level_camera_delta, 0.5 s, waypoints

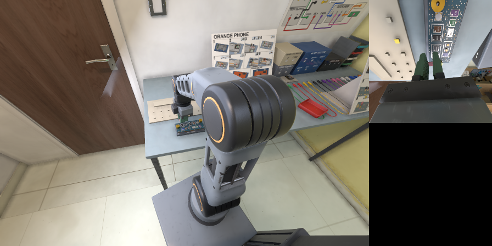R -8 484 430, -1 100 1, 39 1 -92, 13. Base. Head -27 51. Camera 545, 0 77 64, 100 0 0

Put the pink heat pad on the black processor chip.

R508510490500522500499 B500500500 E501499
